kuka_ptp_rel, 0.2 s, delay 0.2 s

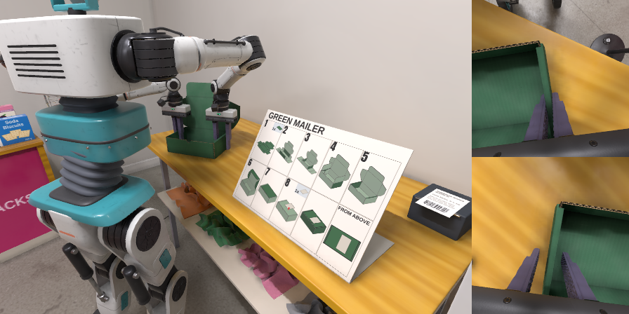R joints 89 24 -119 77 97 -62 50, 519 -157 809, 0 1 -100, -2 100 1, 43. L joints 55 11 -61 71 50 -96 49, 521 72 813, 1 1 -100, -1 100 1, 9. Torso joints 396. Base. Camera -468 -657 1264, 83 37 -42, 39 -92 -3

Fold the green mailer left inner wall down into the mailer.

R: PTP_REL {A1 4.25, A2 0.87, A3 0.83, A4 2.44, A5 1.89, A6 -2.59, A7 -0.83}
R: GRIP(32.1)
L: PTP_REL {A1 -0.18, A2 -0.08, A3 -0.12, A4 -0.30, A5 -0.15, A6 0.36, A7 -0.11}
L: GRIP(6.5)
SET_torso({t1 2.9})
